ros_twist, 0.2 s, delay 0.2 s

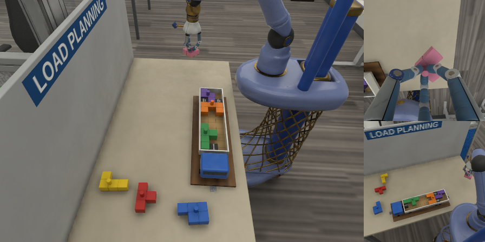R 467 -122 160, 2 0 -100, -58 -81 -1, 10, tips 0 -12 147, 12 7 147, -11 6 146. Base. Camera 452 1045 803, 4 -69 -72, -100 -6 1

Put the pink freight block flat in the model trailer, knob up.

twist: {linear: {x: -0.070, y: 0.132, z: 0.006}, angular: {x: 0.03, y: 0.00, z: 1.26}}
gripper: {position: 0.000}
thumb: {thumb_x: 0.000, thumb_y: 0.000, thumb_z: 0.000}
index: {index_x: 0.000, index_y: 0.000, index_z: 0.000}
middle: {middle_x: 0.000, middle_y: 0.000, middle_z: 0.000}
cmd_vel: {linear: {x: 0.000, y: 0.000}, angular: {z: 0.00}}
